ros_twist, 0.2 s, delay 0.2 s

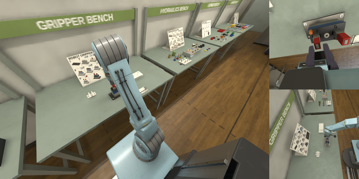R 549 -58 154, 0 0 -100, -1 -100 0, 23. Base. Camera 3 135 666, 54 -43 -73, -62 -78 0

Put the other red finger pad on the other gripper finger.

twist: {linear: {x: -0.095, y: -0.102, z: 0.137}, angular: {x: 0.00, y: 0.00, z: 0.00}}
gripper: {position: 0.050}
cmd_vel: {linear: {x: 0.000, y: 0.000}, angular: {z: 0.00}}
